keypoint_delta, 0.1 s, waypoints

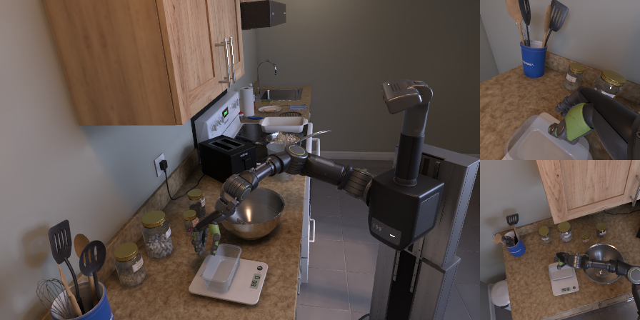R -151 632 750, 0 88 -48, -98 9 15, 26, tips 16 29 114, 24 69 114, 6 72 114, -11 72 111, -27 73 99. Camera 756, -3 41 91, 100 7 0

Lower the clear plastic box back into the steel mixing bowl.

R500540499504501500495502501t500500500i500502500m500500500r500500500l501499500
